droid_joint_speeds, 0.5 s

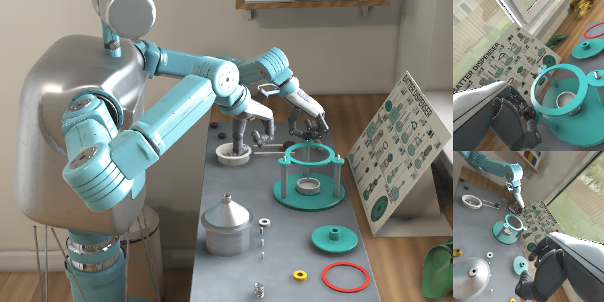R joints 122 79 -79 120 105 -76 5, 450 -291 272, 0 0 -100, 77 64 0, 13, tips 17 27 106, 17 67 108, 6 43 74. L joints 81 22 -59 98 44 -88 43, 597 63 129, 0 1 -100, -95 31 1, 11, tips 17 -27 106, 18 -64 108, 6 -44 73. Torso joints 199. Base. Camera 436 -1474 865, -3 89 -45, 100 2 -3

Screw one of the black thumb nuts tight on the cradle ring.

[0.00, 0.00, 0.00, 0.00, 0.00, 0.00, 0.00, 0.86, 0.000, 0.000, 0.000, 0.000, 0.000, 0.000, 0.000, 0.000, 0.000, 0.12, -0.12, 0.15, -0.90, 1.33, 0.13, -2.61, 1.00, 0.001, -0.006, -0.001, 0.000, 0.006, -0.001, 0.000, 0.000, -0.008, 0.000, 0.000, 0.000, 0.000]
